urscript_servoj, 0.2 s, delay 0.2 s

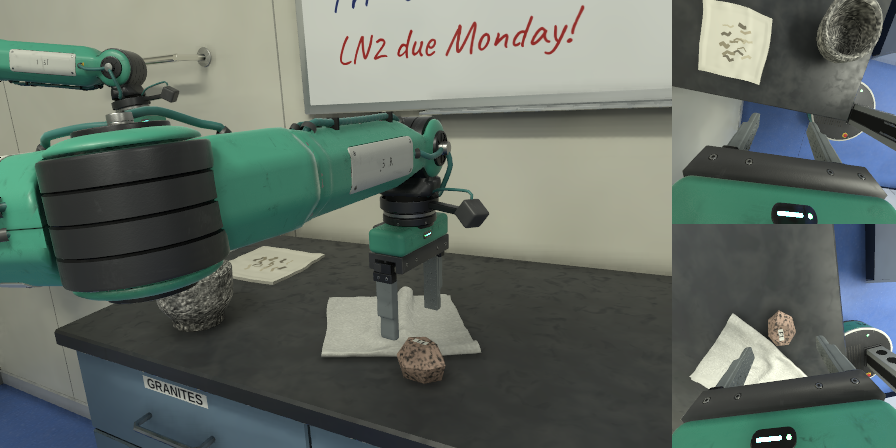R joints -14 96 11 90 97 -88 -82, 471 -663 934, -1 1 -100, -99 12 1, 92. L joints 121 9 -110 82 -53 73 -23, 587 -72 1066, 0 -16 -99, -100 -3 1, 70. Torso joints 558. Camera -113 -935 1228, 81 52 -26, 52 -85 -8
servoj([-0.2410, 1.6807, 0.1976, 1.5624, 1.6848, -1.5374, -1.4339]) # right
rq_move(42) # right
servoj([2.1090, 0.1499, -1.9156, 1.4279, -0.9319, 1.2804, -0.4095]) # left
rq_move(93) # left
set_torso([0.558])

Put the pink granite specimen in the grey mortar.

servoj([-0.2653, 1.6650, 0.1916, 1.5315, 1.6697, -1.4989, -1.5959]) # right
rq_move(49) # right
servoj([2.1175, 0.1485, -1.9395, 1.4525, -0.9402, 1.2244, -0.2646]) # left
